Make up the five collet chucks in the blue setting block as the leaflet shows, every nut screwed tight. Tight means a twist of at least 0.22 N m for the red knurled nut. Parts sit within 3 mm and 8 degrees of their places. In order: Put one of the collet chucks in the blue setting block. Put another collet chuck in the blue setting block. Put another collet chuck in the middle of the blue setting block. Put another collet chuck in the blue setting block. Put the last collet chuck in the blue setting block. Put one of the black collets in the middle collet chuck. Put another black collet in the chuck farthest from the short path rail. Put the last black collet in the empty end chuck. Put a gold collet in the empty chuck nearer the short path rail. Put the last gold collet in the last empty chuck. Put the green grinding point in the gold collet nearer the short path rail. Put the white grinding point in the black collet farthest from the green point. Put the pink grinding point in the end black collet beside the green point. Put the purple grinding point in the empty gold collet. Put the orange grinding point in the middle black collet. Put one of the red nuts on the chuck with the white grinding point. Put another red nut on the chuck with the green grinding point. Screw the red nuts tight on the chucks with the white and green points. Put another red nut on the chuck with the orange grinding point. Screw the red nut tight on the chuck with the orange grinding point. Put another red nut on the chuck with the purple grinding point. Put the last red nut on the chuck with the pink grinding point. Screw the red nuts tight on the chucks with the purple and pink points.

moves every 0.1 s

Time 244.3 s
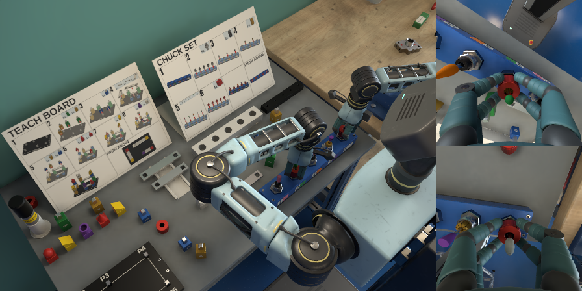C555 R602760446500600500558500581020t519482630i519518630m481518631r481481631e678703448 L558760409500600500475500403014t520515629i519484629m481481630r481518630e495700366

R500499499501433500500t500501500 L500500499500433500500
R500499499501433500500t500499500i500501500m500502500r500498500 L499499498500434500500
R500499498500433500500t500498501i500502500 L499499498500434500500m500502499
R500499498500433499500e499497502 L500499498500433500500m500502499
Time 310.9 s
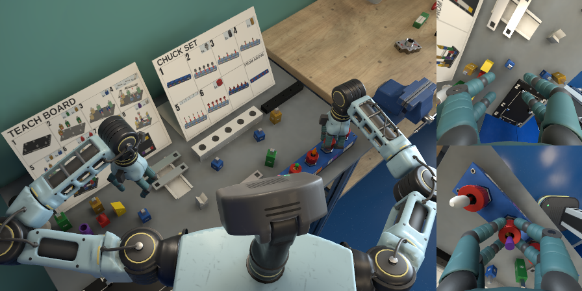C555 R588759434500600500494500400010t519488630i519515630m481515630r481487630e619711364 L445734381500600500595500469044t518530631i519470631m481469631r481530631e394696326

R501499499500512500500
R501499499500532500500
R501500498500551500500
R501500498500560501500
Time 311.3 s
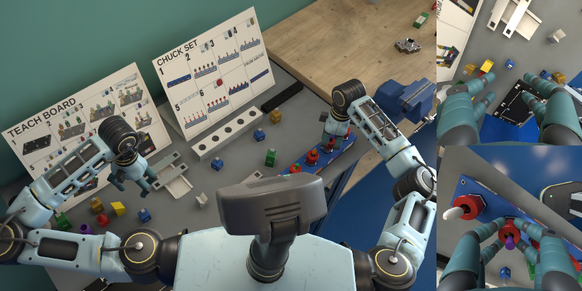C555 R588759434500600500463500407011t519488631i519515630m481514630r481487631e619711364 L445734381500600500595500469044t518530631i519470631m481469631r481530631e394696326

R501500498500563501500e499502500
R501500498500563501500
R501499498500563500500
R501499498500563500500
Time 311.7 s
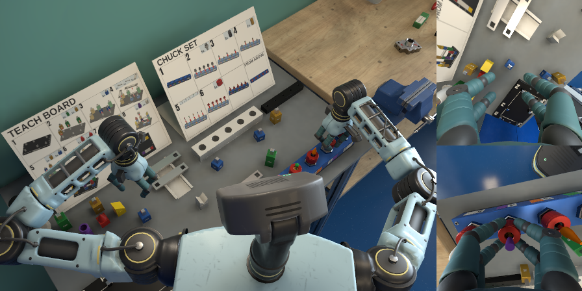C555 R588759434500600501409500460010t519488631i519515630m481514630r481487631e619713364 L445734381500600500595500469044t518530631i519470631m481469631r481530631e394696326

R501499498500563500500
R500500498500563501500
R500500499500563501500e498502501
R500500499500563501500
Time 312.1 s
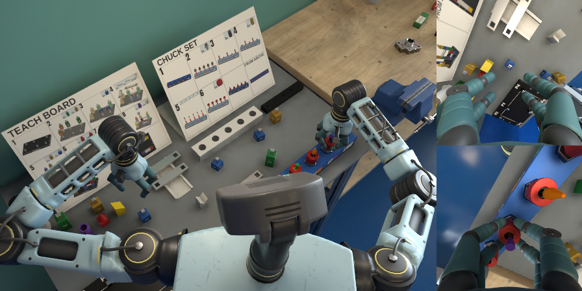C555 R588759434500600500407500536010t519488631i519515630m481514630r481487631e618714363 L445734381500600500595500469044t518530631i519470631m481469631r481530631e394696326

R500499499500563501500
R500499498500563501500
R500500498500563501500
R500500499500563500500
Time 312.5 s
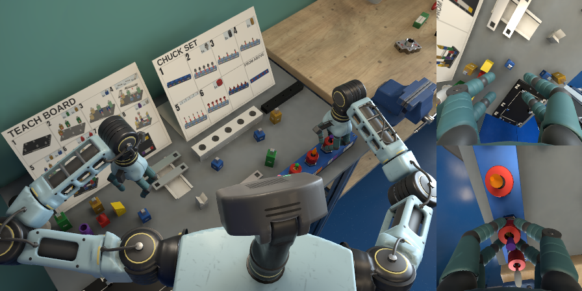C555 R588759433500600500459500591010t519488631i519515630m481514630r481487631e618716363 L445734381500600500595500469044t518530631i519470631m481469631r481530631e394696327

R500500499500563500500
R500500499500564500500
R500500499500564501500e497504500
R501500499501563501500
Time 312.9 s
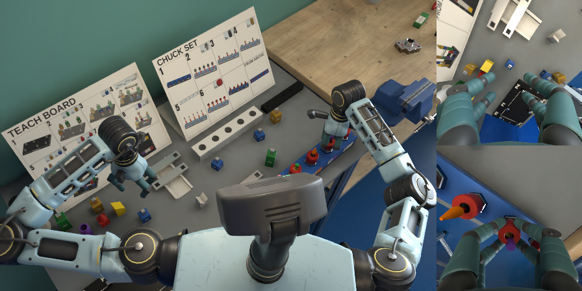C555 R588759433500600500535500594010t519488631i519515630m481514630r481487631e616718364 L445734381500600500595500469044t518530631i519470631m481469631r481530631e394696327

R501500499501563500500
R501500499500563500500
R501500500500563500500
R501500500500563500500
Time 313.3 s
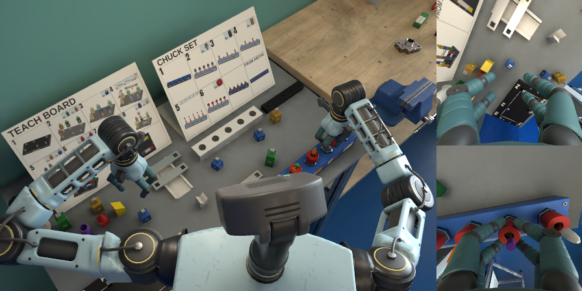C555 R587759434500600500591500542010t519488631i519514630m481514630r481487631e615721364 L445734381500600500595500469044t518530631i519470631m481469631r481530631e394696326

R501500499500563500500e495506501
R501500499500563500500
R501500499501563500500
R502500499500563500500
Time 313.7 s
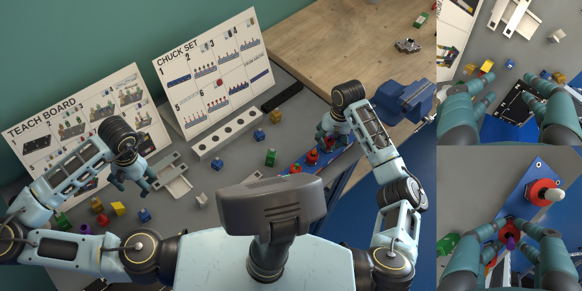C555 R587759434500600500594500465010t519488631i519514630m481514630r481487631e613723364 L445734381500600500595500469044t518530631i519470631m481469631r481530631e394696327

R502500499500552500500
R501500499500531500500
hold
Ri500488495m500488495
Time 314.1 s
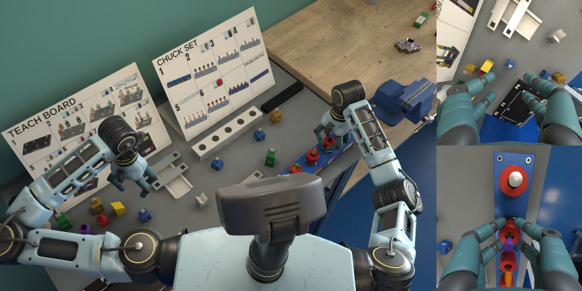C555 R587759434500600501568501427011t519488631i519515630m481514630r481487631e611725364 L445734381500600500595500469044t518530631i519470631m481469631r481530631e394696327

hold
R502500498500500500500
L496498498500498500500t500497500i500504500m500504500r500496500
L487497497500494500500t500487497i500520495m500519495r500481495
L473494496500485500500t500497499i500506499m500505499r500495499
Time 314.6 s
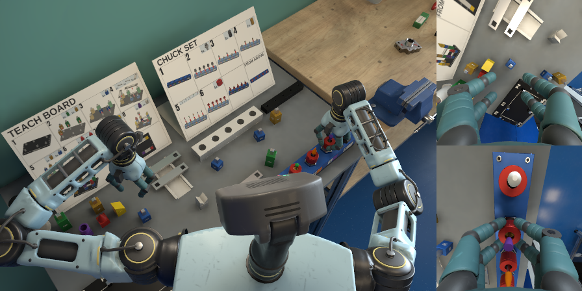C555 R587759434499600501568501427010t519488631i519515630m481514630r481487631e611725364 L443734381500600500596500471035t518526630i519475631m481474630r481526630e394696325

L459492495500475500500t500485496i500522493m500521494r500478493
L448489494500465501500t500504502i500493502m500494502r500507502
L442488493500457501500
L439488493500450501500
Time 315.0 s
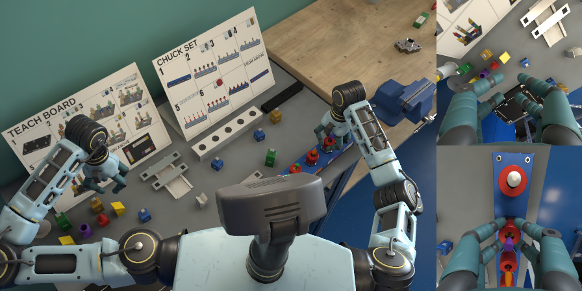C555 R587759434499600501568501427010t519488631i519515630m481514630r481487631e611726364 L426731380501600500600499509026t518523630i519481630m481480629r481520629e394696313

L438489494500445501500
L438489496500441501500e504489482
R501499499 L439490497499440501500e504480487
L439490499499439501500
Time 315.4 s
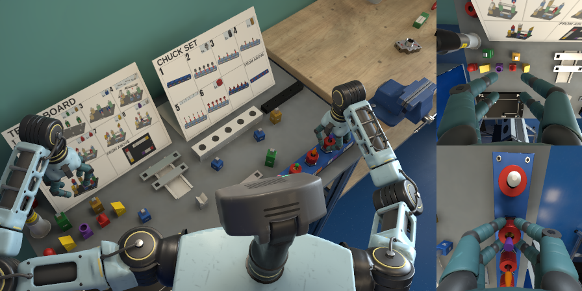C555 R587759434499600501568501427010t519488631i519515630m481514630r481487631e611726364 L404727379501600500570499571035t518526631i519475631m481474631r481526631e396693305

L438491502500439501500
L437493505500440502500
L437495508500443502500
L438497510500447502500
